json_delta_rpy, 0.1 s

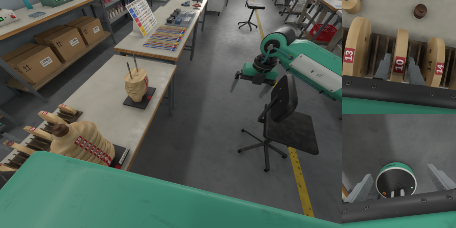R 611 -209 1054, 0 0 -100, -9 -100 0, 110. L 220 811 861, -3 -42 -91, -100 7 0, 33. Base. Camera 127 19 1455, 59 13 -80, 22 -98 0

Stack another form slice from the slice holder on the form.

{}
